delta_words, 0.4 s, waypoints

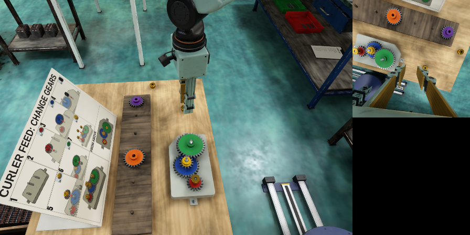R 34 588 533, 1 100 -1, -21 1 98, 42. Base. Camera 719, 0 78 62, 100 1 0

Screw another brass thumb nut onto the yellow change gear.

R left 6 down 6 away 63 tipaway 1 ccw 11 tipleft 1
